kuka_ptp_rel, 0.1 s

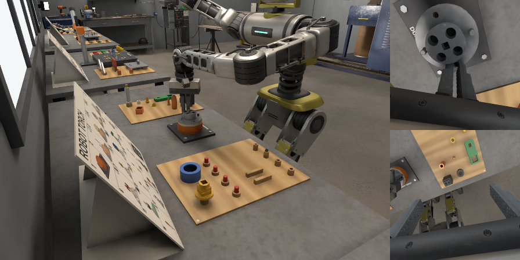R joints 135 60 -102 103 -62 112 -124, 368 -292 1141, 0 0 -100, -17 -99 0, 110. L joints 78 6 -87 86 78 -90 -46, 416 -44 851, 0 0 -100, 82 -57 0, 8. Torso joints 367. Base. Camera 814 836 1236, -40 -81 -44, -89 45 -2

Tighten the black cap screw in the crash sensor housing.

L: PTP_REL {A1 -0.36, A2 -0.03, A3 0.46, A4 -0.13, A5 -0.40, A6 -0.36, A7 5.84}
L: GRIP(17.6)
